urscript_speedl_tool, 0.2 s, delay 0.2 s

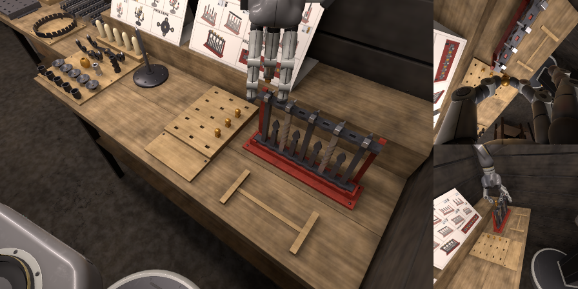R 93 363 494, -1 100 -5, -16 -5 -99, 13, tips 0 -21 175, 30 94 176, 0 16 178, -30 95 176. Base. Camera 668, -5 79 62, 100 6 0

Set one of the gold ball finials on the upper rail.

speedl(in_tool([0.014, -0.001, 0.089, -0.01, 0.00, 0.01]), a=5)
rq_move(255)
set_thumb([0.000, 0.000, 0.000])
set_index([0.000, 0.000, 0.000])
set_middle([0.000, 0.000, 0.000])
set_ring([0.000, 0.000, 0.000])
set_base([0.000, 0.000, 0.00])
